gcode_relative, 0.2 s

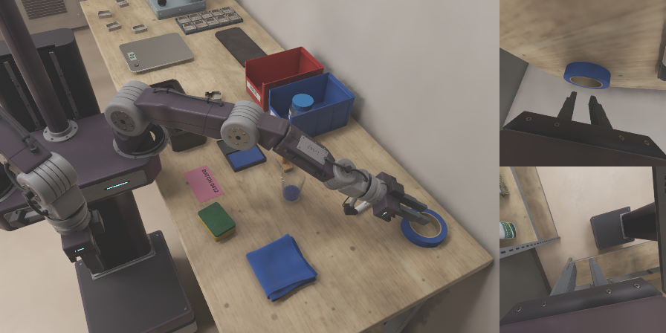R 367 4 152, 0 0 -100, -100 3 0, 30. L 540 771 71, 49 75 -45, -84 55 0, 30. Camera 872 110 893, -60 30 -74, 44 90 1

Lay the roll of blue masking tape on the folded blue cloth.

T2 G91 G1 X0.3 Y0.5 Z-0.2
